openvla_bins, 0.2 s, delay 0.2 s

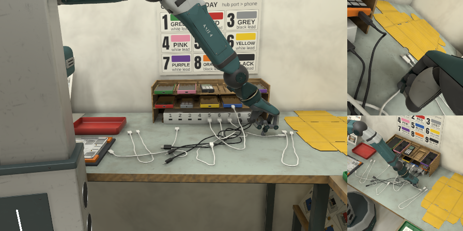R 305 60 974, 2 92 38, 100 -4 6, 0, tips 21 44 80, 18 47 124, 6 44 74. Base. Camera 1178, -3 -96 -29

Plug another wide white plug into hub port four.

127 131 118 128 133 129 0 128 128 128 128 128 128 128 128 128 128 128 128
